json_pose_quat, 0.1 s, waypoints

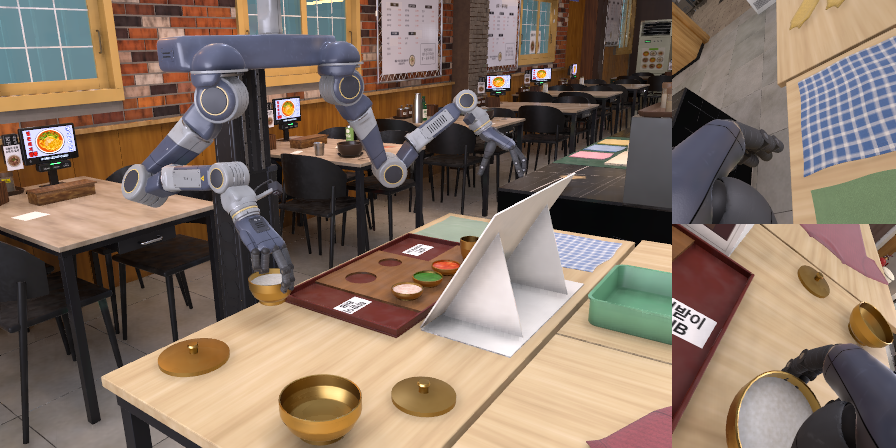R 300 -291 91, 0 0 -100, 99 -13 0, 90, tips 15 -6 125, 24 98 125, 6 99 125, -10 43 56, -22 42 51. L 408 550 183, 0 0 -100, -94 -35 0, 96, tips 15 12 123, 21 -106 124, 4 -106 125, -13 -107 122, -28 -104 102. Base. Camera 1167 -1057 547, -64 72 -28, 75 66 -4
{"right": {"position": [0.300, -0.291, 0.091], "rotation": [0.003, -0.750, -0.661, 0.000], "gripper": 0.090, "thumb": [0.015, -0.006, 0.125], "index": [0.024, 0.098, 0.125], "middle": [0.006, 0.099, 0.125], "ring": [-0.010, 0.043, 0.056], "little": [-0.022, 0.042, 0.051]}, "left": {"position": [0.408, 0.550, 0.183], "rotation": [0.000, -0.822, 0.569, -0.001], "gripper": 0.096, "thumb": [0.015, 0.012, 0.123], "index": [0.021, -0.106, 0.124], "middle": [0.004, -0.106, 0.125], "ring": [-0.013, -0.107, 0.122], "little": [-0.028, -0.104, 0.102]}, "base": [0.000, 0.000, 0.000]}

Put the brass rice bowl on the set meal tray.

{"right": {"position": [0.314, -0.257, 0.099], "rotation": [0.003, -0.730, -0.684, 0.001], "gripper": 0.075, "thumb": [0.015, 0.026, 0.127], "index": [0.023, 0.080, 0.127], "middle": [0.006, 0.080, 0.124], "ring": [-0.010, 0.044, 0.055]}, "left": {"position": [0.408, 0.551, 0.183]}, "base": [0.001, 0.000, 0.000]}
